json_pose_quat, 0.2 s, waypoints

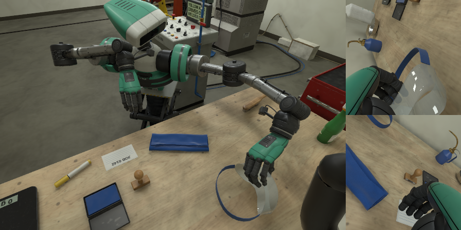R 457 108 153, 0 -1 -100, 85 53 0, 46, tips 15 16 125, 21 77 125, 4 77 125, -12 78 122, -28 80 109. L 630 581 104, 36 25 -90, -56 83 0, 38, tips 15 -20 124, 21 -75 125, 4 -72 125, -13 -76 122, -28 -70 109. Camera 991 409 624, -72 -20 -67, -27 96 -1
{"right": {"position": [0.457, 0.108, 0.153], "rotation": [0.001, 0.483, 0.876, -0.003], "gripper": 0.046, "thumb": [0.015, 0.016, 0.125], "index": [0.021, 0.077, 0.125], "middle": [0.004, 0.077, 0.125], "ring": [-0.012, 0.078, 0.122], "little": [-0.028, 0.080, 0.109]}, "left": {"position": [0.630, 0.581, 0.104], "rotation": [0.215, -0.285, 0.932, 0.068], "gripper": 0.038, "thumb": [0.015, -0.020, 0.124], "index": [0.021, -0.075, 0.125], "middle": [0.004, -0.072, 0.125], "ring": [-0.013, -0.076, 0.122], "little": [-0.028, -0.070, 0.109]}}

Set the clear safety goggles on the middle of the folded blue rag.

{"right": {"position": [0.456, 0.108, 0.153]}, "left": {"position": [0.625, 0.571, 0.107], "rotation": [0.215, -0.280, 0.933, 0.067], "gripper": 0.024, "thumb": [0.016, -0.034, 0.121], "index": [0.021, -0.065, 0.123], "middle": [0.004, -0.069, 0.124], "ring": [-0.013, -0.073, 0.121], "little": [-0.027, -0.070, 0.109]}}
